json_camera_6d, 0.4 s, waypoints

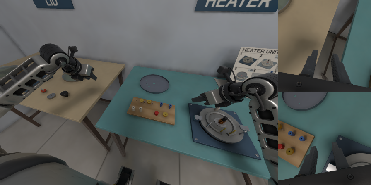R 280 30 441, -20 22 96, 93 -25 25, 32. L -266 -82 517, 7 19 98, 99 9 -9, 30. Base. Head 17 44. Camera 1255, 0 -72 -70
{"right": {"position": [0.280, 0.030, 0.441], "rotation": [-0.294, -0.943, 0.153, 0.934, -0.250, 0.254], "gripper": 0.032}, "left": {"position": [-0.266, -0.082, 0.517], "rotation": [0.108, -0.977, 0.185, 0.991, 0.092, -0.093], "gripper": 0.030}, "base": [0.000, 0.000, 0.000], "head": [0.293, 0.770]}

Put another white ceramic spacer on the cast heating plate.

{"right": {"position": [0.117, 0.046, 0.458], "rotation": [-0.596, -0.803, 0.001, 0.682, -0.506, 0.528], "gripper": 0.032}, "left": {"position": [-0.266, -0.083, 0.516], "rotation": [0.108, -0.977, 0.185, 0.991, 0.092, -0.094], "gripper": 0.030}, "base": [0.000, 0.000, 0.000], "head": [0.292, 0.770]}
